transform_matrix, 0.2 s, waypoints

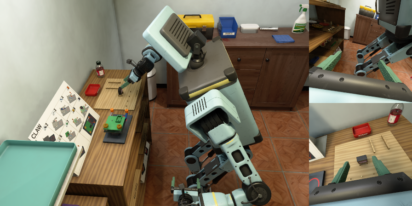R 523 -292 957, 74 -9 -67, -12 -99 0, 68. L 166 287 753, -8 -96 -27, -100 8 1, 110. Base. Camera 260 990 1839, 5 -77 -63, -100 -2 -4
right matrix: 0.665 -0.124 0.736 0.523 -0.085 -0.992 -0.090 -0.292 0.742 -0.003 -0.671 0.957; gripper: 0.068
left matrix: -0.011 -0.996 -0.084 0.166 -0.271 0.084 -0.959 0.287 0.963 0.013 -0.271 0.753; gripper: 0.110
base: 0.000 0.000 0.000

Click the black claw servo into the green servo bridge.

right matrix: 0.663 -0.089 0.743 0.524 -0.054 -0.996 -0.072 -0.295 0.747 0.007 -0.665 0.942; gripper: 0.073
left matrix: -0.010 -0.996 -0.085 0.166 -0.271 0.084 -0.959 0.287 0.963 0.013 -0.270 0.753
